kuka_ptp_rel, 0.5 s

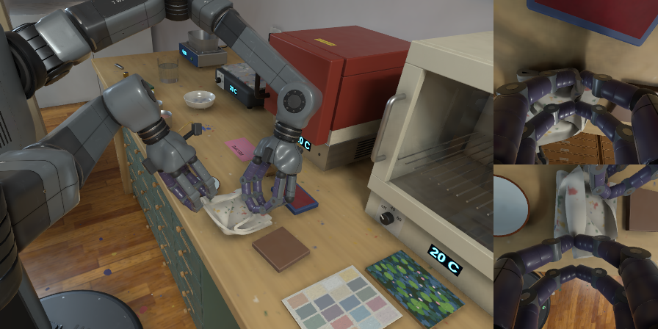R joints 95 9 -102 124 61 -85 150, 454 191 61, 46 10 -88, 77 -54 34, 0, tips 22 -10 174, 22 7 173, -22 6 172, -22 -6 172. L joints -55 129 31 90 -45 68 -17, 579 252 26, -19 -29 -94, 87 -49 -3, 1, tips 22 12 172, 22 -8 171, -22 -7 170, -22 6 170. Torso joints 578. Camera 694 -369 568, -20 81 -56, 96 27 5

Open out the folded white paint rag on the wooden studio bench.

L: PTP_REL {A1 0.56, A2 -0.02, A3 -0.50, A4 0.37, A5 -0.33, A6 0.66, A7 0.51}
L: GRIP(0.0)
L: SET_thumb({thumb_x 0.0, thumb_y -2.5, thumb_z -0.9})
L: SET_index({index_x 0.0, index_y 2.5, index_z -0.6})
L: SET_middle({middle_x 0.0, middle_y 3.5, middle_z -0.8})
L: SET_ring({ring_x 0.0, ring_y -3.5, ring_z -0.7})
